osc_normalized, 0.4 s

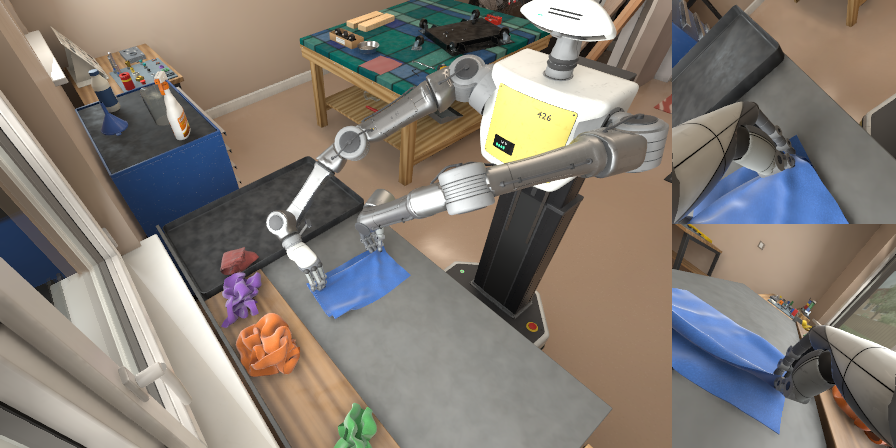R 696 -216 38, 1 37 -93, 3 93 37, 0, tips 18 45 133, 25 59 135, 6 58 134, -11 54 131. L 452 -216 39, 1 35 -94, 3 94 35, 0, tips 17 -41 135, 24 -54 136, 6 -53 136, -11 -52 131. Base. Camera 1027 448 1061, -37 -59 -72, -81 59 -7

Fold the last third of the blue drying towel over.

[0.002, -0.096, -0.074, 0.079, 0.003, 0.014, 0.99, 0.000, 0.000, 0.000, 0.000, 0.000, 0.000, 0.000, 0.000, 0.000, 0.000, 0.000, 0.000, -0.004, -0.104, -0.076, 0.076, -0.005, 0.001, 1.00, 0.000, 0.000, 0.000, 0.000, 0.000, 0.000, 0.000, 0.000, 0.000, 0.000, 0.000, 0.000, 0.000, 0.000, 0.000]
